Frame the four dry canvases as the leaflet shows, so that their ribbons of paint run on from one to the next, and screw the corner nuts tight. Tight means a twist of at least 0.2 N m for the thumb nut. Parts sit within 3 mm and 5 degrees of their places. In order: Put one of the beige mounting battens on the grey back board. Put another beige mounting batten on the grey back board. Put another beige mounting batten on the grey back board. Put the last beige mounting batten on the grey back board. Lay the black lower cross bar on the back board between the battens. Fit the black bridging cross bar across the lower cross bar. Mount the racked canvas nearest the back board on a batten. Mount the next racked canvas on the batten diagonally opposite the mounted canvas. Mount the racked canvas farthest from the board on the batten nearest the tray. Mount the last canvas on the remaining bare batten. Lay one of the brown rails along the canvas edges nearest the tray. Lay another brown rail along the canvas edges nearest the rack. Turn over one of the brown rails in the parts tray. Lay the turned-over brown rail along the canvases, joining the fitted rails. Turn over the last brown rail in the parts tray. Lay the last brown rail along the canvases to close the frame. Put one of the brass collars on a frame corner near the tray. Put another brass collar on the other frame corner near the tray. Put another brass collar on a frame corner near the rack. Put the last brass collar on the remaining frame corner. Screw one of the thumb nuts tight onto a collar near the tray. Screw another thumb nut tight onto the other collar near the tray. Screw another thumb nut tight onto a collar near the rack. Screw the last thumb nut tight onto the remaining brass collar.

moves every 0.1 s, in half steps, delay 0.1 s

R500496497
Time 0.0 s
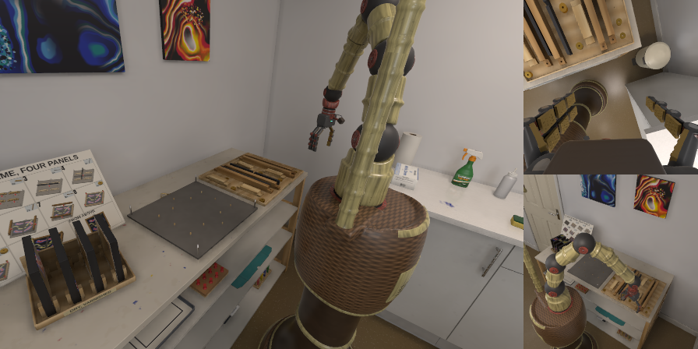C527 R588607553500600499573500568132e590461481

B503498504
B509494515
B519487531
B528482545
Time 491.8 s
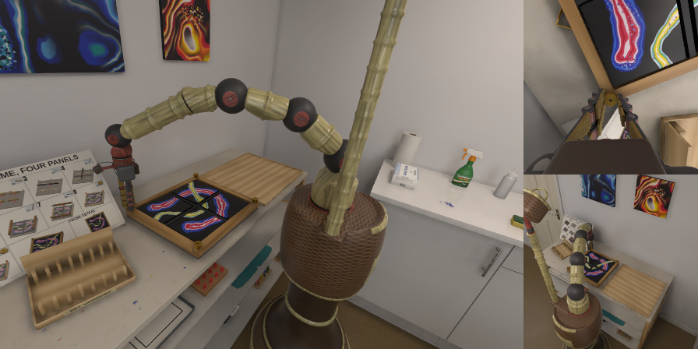C527 R386649455500600500562500422024e483535456

R504494502500524500500
hold
hold
R506494501500502500514
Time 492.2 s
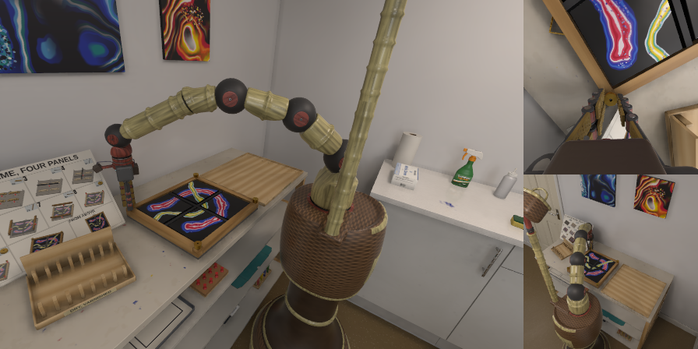C527 R385649455500600500552500415024e483535456

R506494501500502500509
hold
hold
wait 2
R503498501
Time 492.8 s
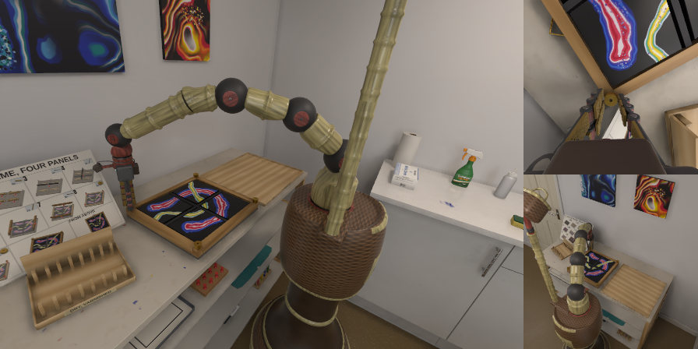C527 R386649456500600500552500414032e483535456

hold
hold
hold
hold
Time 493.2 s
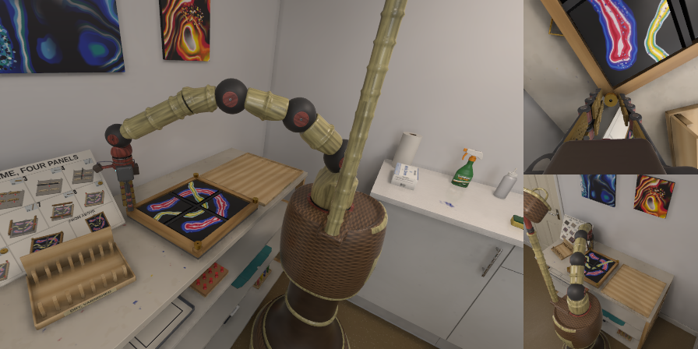C527 R386649456500600500552500414033e482536456

hold
hold
R504494499
hold
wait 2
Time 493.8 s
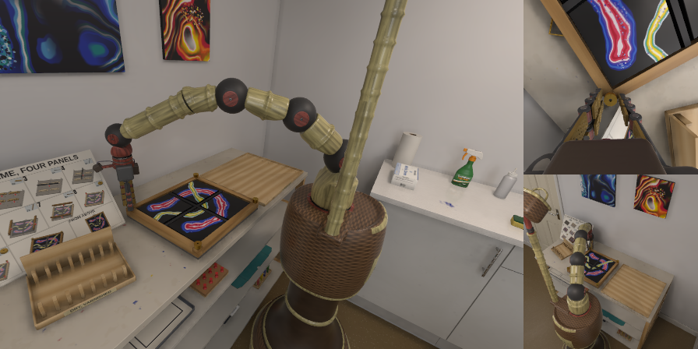C527 R386649455500600500552500414033e483535456

R504480502
R504460502
R504444502
R509440499500500500540
R519428500500500500540
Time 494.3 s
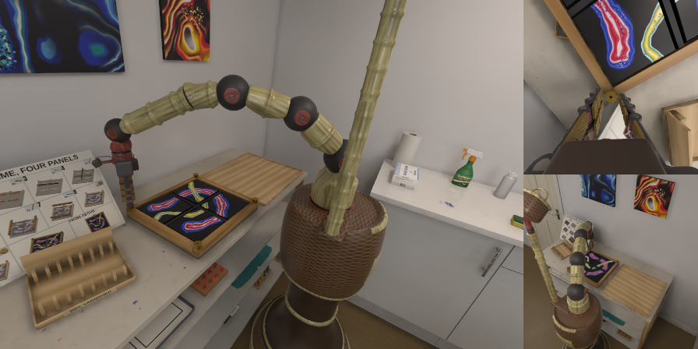C527 R386642456500600500552500414033e485530456

R533418500500500500540
R555414500500500500540
R574424500500500500540
R581430500500500500540
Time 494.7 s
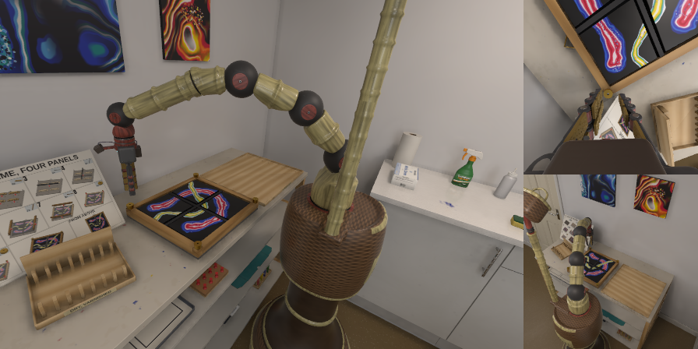C527 R391629455500600500552500414035e491520456

R582436501502500499540
R579440501501500497540
R574444500501500497540
R559456499499500498540
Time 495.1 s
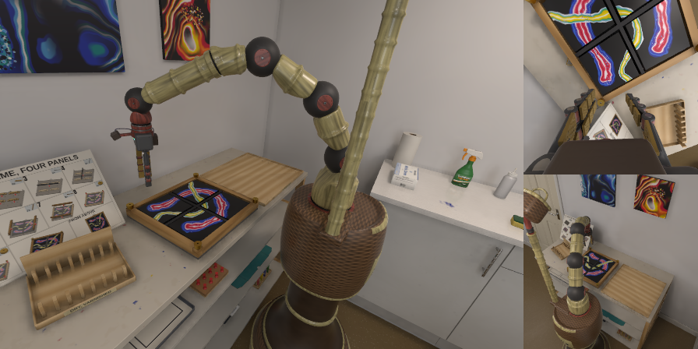C527 R407616455499600501552501414067e505504456

R543468500501500497540
R523482502501500497540
R507492500501500497538
R503498501499500498500
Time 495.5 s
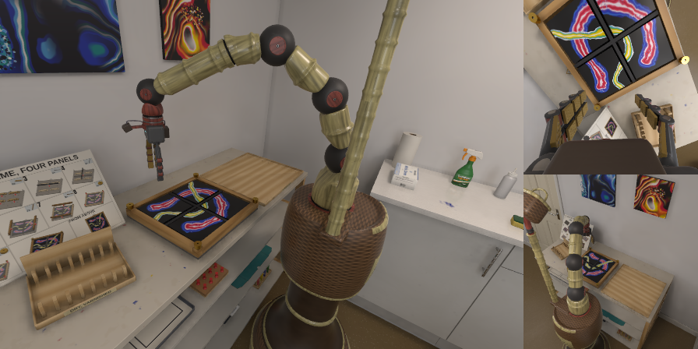C527 R416609455499600501552501414103e513497456

hold
hold
hold
hold
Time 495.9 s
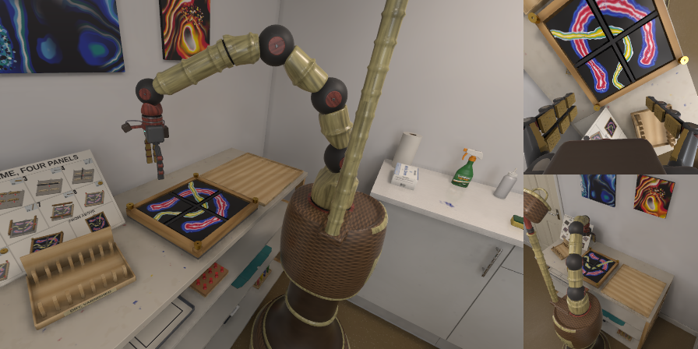C527 R416609455500600500552500414132e513497456

hold
hold
hold
hold
